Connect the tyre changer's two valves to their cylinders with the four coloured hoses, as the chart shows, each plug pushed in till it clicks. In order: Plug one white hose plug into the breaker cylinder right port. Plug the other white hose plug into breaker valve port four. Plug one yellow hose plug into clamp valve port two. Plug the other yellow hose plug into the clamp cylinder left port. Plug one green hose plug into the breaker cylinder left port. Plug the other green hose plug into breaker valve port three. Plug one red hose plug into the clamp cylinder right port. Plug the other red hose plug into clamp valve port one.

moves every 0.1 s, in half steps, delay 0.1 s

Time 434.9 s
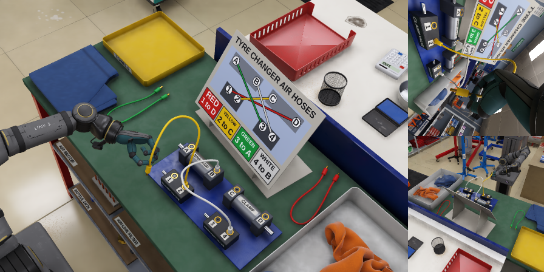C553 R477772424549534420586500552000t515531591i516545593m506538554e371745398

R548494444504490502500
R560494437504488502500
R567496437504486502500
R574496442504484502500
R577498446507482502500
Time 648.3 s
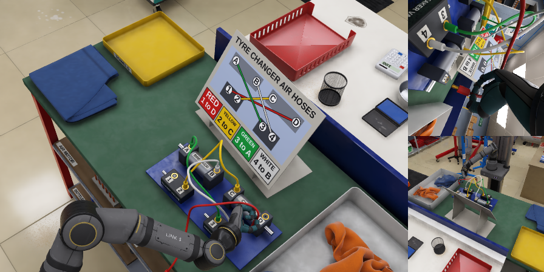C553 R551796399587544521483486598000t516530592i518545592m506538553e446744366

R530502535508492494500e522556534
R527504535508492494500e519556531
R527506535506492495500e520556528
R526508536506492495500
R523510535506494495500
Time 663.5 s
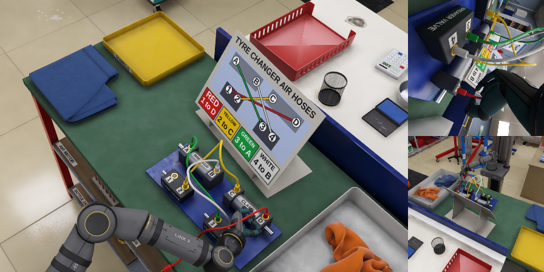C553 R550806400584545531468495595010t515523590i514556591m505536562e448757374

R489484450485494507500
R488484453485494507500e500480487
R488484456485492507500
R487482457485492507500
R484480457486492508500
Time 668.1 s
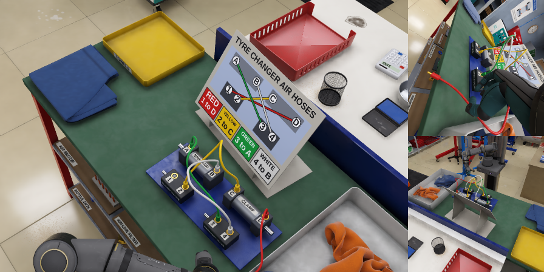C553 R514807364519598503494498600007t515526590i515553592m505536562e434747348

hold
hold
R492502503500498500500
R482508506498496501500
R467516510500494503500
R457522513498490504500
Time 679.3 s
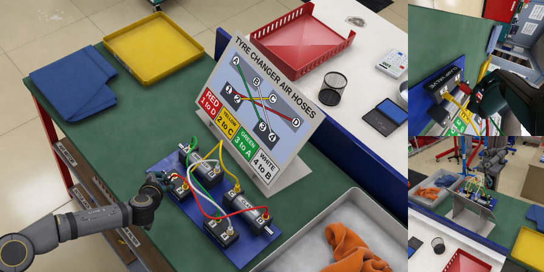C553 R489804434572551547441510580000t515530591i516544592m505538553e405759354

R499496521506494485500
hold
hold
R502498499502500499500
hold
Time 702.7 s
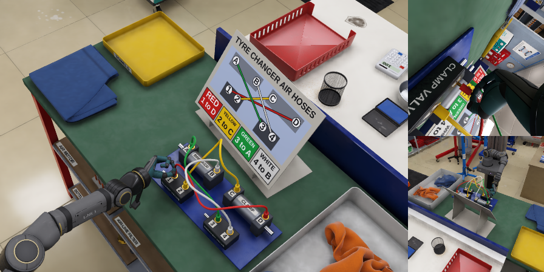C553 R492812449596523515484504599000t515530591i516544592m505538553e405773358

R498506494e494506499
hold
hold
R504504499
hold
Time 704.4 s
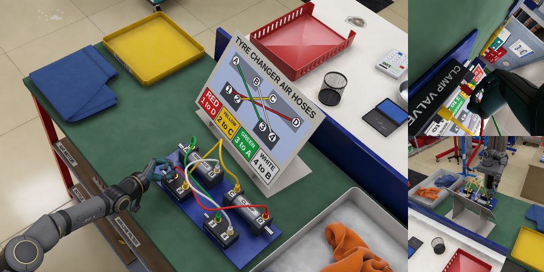C553 R492813448597518515484500599000t514530591i516544592m505538553e405774358

R502514499
R502516499
hold
R503516500
hold
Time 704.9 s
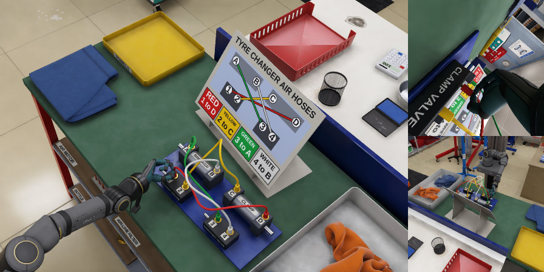C553 R492814448597517516484499599000t514530591i516544592m505538553e405775358

hold
hold
R502510499
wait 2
R502506499
R502502499t501510495i502492495
R502498499
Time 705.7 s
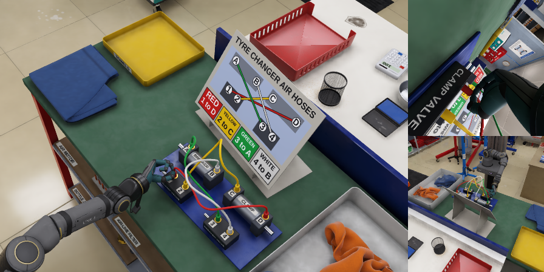C553 R492815448597517516484500599000t514530591i516544592m505538553e405775358

R502496499
R502496499
R502494499
hold
Rt501509496i501493496
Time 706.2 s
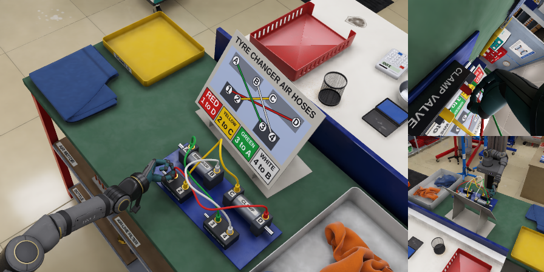C553 R492814448597518515484500599000t514530591i516544592m505538553e405775358

Rt501506497i501495497
Rt501505497i501496497m500500501
hold
R502498499
Rt501506497i501495497m500500501
Rt501507497i501494497
Rt501508496i501493496m500500499
Rt501509496
Rt501510495i502492495
R502496499
hold
R502494496
R502492496
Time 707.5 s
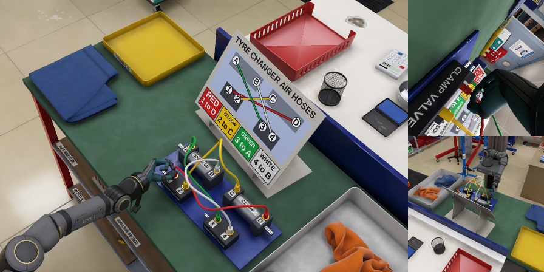C553 R492814448597518515484500599000t514530591i516544592m505537553e405774358

hold
hold
hold
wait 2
R500500497
R500506497
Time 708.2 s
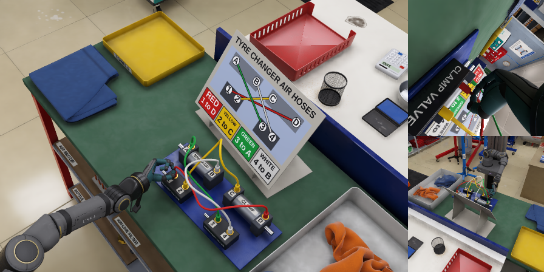C553 R492814448597518515484500599000t515530591i516544592m505537553e405774358

Rt501506497i501496497m500500502
Rt500499499i499505499m500499506
Rt500494500i499510500
Rt500493500i499511500m500500507
Ri499507500
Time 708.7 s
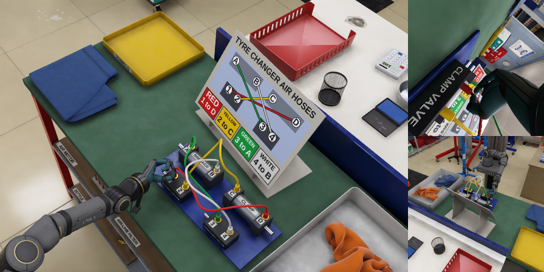C553 R492814448597518515484500599007t514526591i515553592m505536559e405774358

hold
hold
R500500500m500500501
R492498499
R480496498
R463494496e473492491
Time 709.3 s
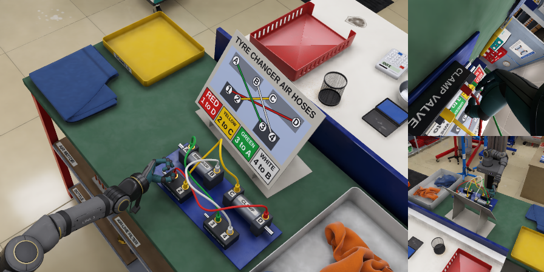C553 R491814448597518515484500599011t515523591i514556591m505537562e404775358

R451492493t500499499i500501500
R442492485e462474481
R443490476500504500500t500497500i500503500e461468477
R447488465500508500500t499496500i499505500
R452486459500512500500t499497500i499503500
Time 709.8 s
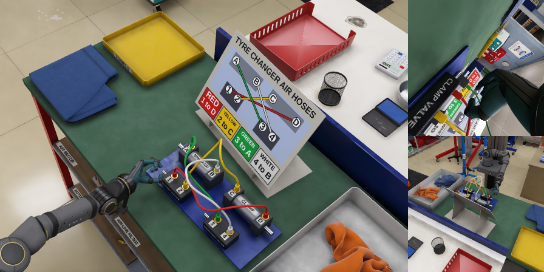C553 R481813446597518515485500599014t514521590i514558591m505537562e398772355

R457482455500514500500t499494500i499506500
R460478453500514500500t500497500i500502500
R463472450500514500500t499493501i499507500
R465470449500514500500t500497500i500502500
R466468450498514501500t499493501i499507501
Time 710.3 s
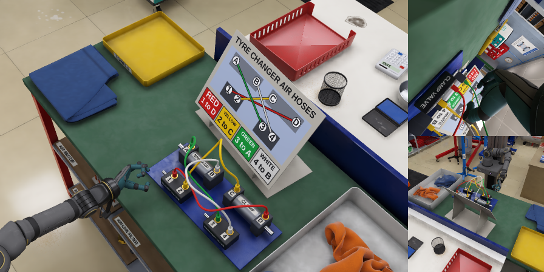C553 R473809437598517507493500600025t513514591i513565592m505537562e389766349

R468470449498514501500t500498501i500502500
R469470451498514501500t500494504i500507504
R470470452500514500500t500496502i500503501
R473472460500512500500t500493506i500507507
R480476468t500491509i500509510
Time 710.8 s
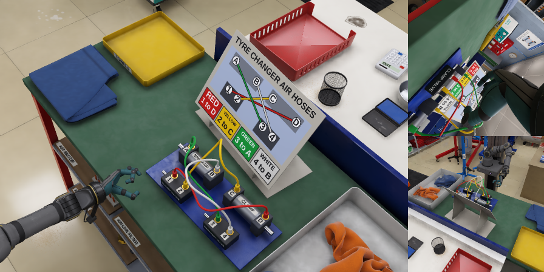C553 R466803428598518498502500600035t513507594i513572594m505537562e386757342

R488484479500506500500t500493509
hold
R499496496
Rt500499500
hold
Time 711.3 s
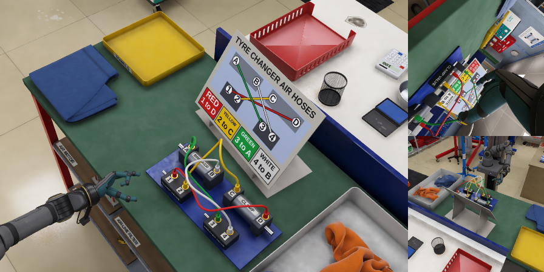C553 R464801424598518495505500600047t513499604i513581604m505537562e385752338

hold
hold
hold
hold
hold
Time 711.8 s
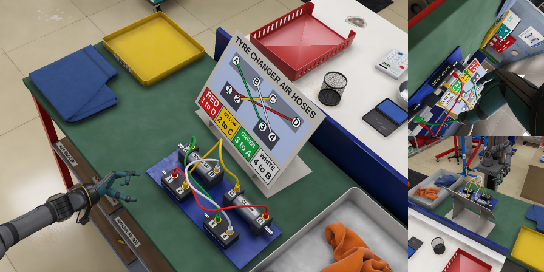C553 R464801424598518495505500600049t513498603i513581604m505537562e385752339

hold
hold
hold
hold
hold
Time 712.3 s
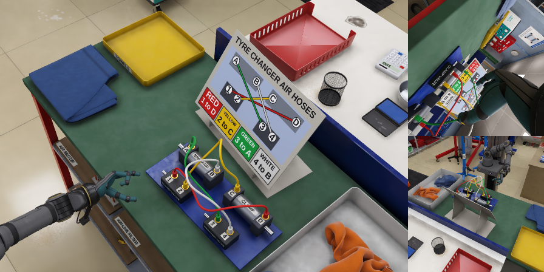C553 R464801424598518495505500600049t513498603i513581604m505537562e385752339

done
